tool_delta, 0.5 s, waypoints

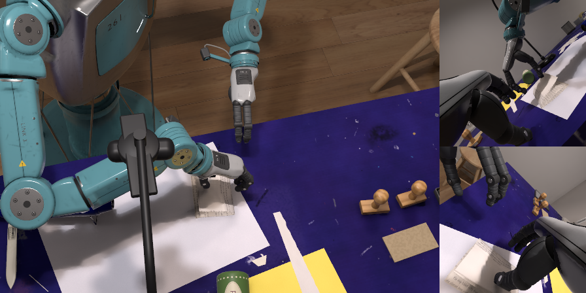R 88 1260 601, 0 100 -3, 100 1 8, 52, tips 15 13 124, 21 80 126, 4 81 125. L 126 1252 731, 4 82 -57, -6 58 82, 59, tips 15 -10 124, 21 -84 125, 4 -84 125. Camera 2065, 6 88 48, 100 -7 0

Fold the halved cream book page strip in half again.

R502499538500500496500t500500500i500500500m500500500 L500500500500500500501t500500500i500500500m500500500
